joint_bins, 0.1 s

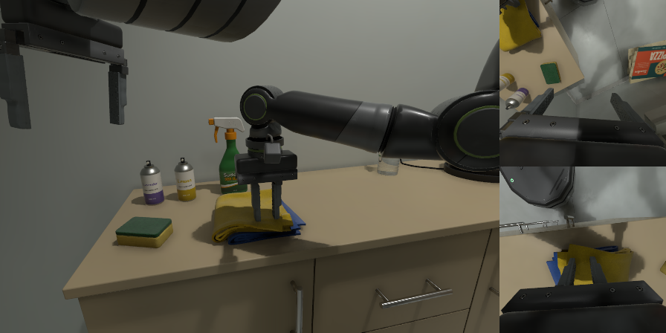R joints 24 -8 78 -7 -101 54, 527 -136 55, 0 0 -100, 73 69 0, 27. L joints 58 -5 62 -5 -113 26, 667 103 266, 10 12 -99, -21 97 9, 110. Torso joints 839. Camera 299 244 286, 55 -79 -29, -83 -56 -4

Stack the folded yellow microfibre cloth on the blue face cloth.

128 128 125 128 130 129 62 128 128 128 128 128 128 255 128
